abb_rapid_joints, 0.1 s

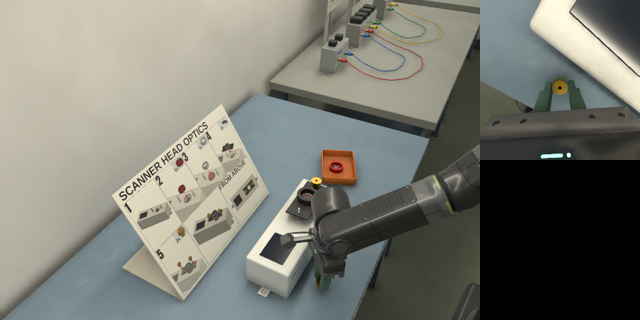R joints -37 27 94 0 60 -12, 444 211 830, 0 0 -100, 75 -66 0, 26. Torso joints 291. Base. Camera 196 796 1666, 50 -61 -62, -79 -62 -3
MoveAbsJ [-37.2,26.5,93.7,0.1,59.8,-11.5], vmax, fine, tool0;
g_MoveTo 26.1;
Set_torso [290.8];
Set_base [0.0,0.0,0.0];

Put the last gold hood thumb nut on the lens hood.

MoveAbsJ [-37.2,26.2,93.3,0.2,60.5,-11.5], vmax, fine, tool0;
g_MoveTo 0.0;
Set_base [0.2,0.0,0.0];
